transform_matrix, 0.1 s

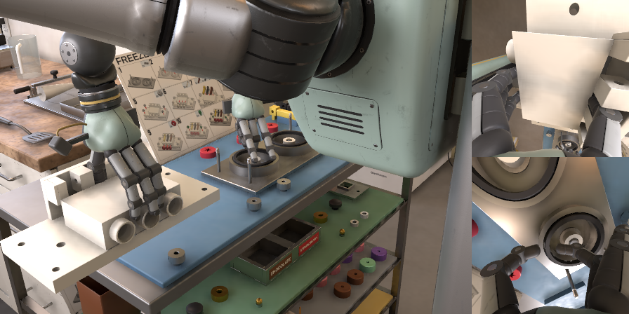R 527 -259 52, -9 5 -99, -86 50 11, 23, tips 0 -24 129, 23 99 133, 0 16 130, -23 102 129. L 380 218 179, -15 0 -99, 99 -1 -15, 116, tips 0 64 146, 23 -53 147, 0 -70 147, -23 -53 147. Base. Camera -230 630 566, 61 -68 -42, -75 -66 -4
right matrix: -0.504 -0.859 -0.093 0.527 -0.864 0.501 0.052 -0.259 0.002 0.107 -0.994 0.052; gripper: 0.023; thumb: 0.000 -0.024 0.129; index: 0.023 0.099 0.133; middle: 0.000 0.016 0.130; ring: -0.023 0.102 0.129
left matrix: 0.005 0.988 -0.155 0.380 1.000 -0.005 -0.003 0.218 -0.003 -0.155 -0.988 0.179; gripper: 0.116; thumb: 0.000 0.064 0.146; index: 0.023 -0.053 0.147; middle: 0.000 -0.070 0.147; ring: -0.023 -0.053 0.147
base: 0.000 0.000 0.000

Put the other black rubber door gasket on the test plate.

right matrix: -0.474 -0.876 -0.089 0.522 -0.881 0.471 0.050 -0.261 -0.002 0.102 -0.995 0.081; thumb: 0.000 -0.024 0.130; index: 0.023 0.102 0.129; ring: -0.023 0.101 0.130
left matrix: 0.005 0.990 -0.141 0.380 1.000 -0.005 -0.001 0.218 -0.002 -0.141 -0.990 0.184; gripper: 0.101; thumb: 0.000 0.041 0.149; index: 0.023 -0.039 0.147; middle: 0.000 -0.054 0.151; ring: -0.023 -0.037 0.147
